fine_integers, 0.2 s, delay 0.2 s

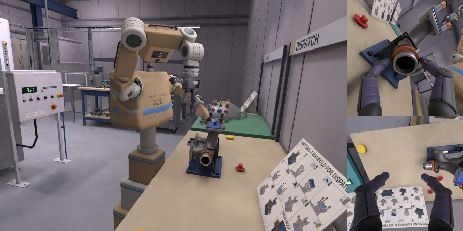R 376 -319 353, -1 0 -100, 0 100 0, 73, tips 0 -45 146, 0 44 147. L 381 140 108, 16 -99 1, -49 -7 87, 62, tips 0 40 146, 0 -39 147. Base. Camera 640 -1094 523, -38 90 -22, 92 40 4
37559,-31890,35341,11,-31363,1,7270,0,-4502,14648,0,4428,14689,38135,14034,10794,15639,-2857,5293,6212,0,3967,14649,0,-3906,14711,0,0,0

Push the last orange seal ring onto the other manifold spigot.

37564,-31879,35342,12,-31364,5,7292,0,-4562,14648,0,4399,14688,38381,12043,10815,15647,-2854,5300,5853,0,3813,14639,0,-3668,14697,-2,16,0
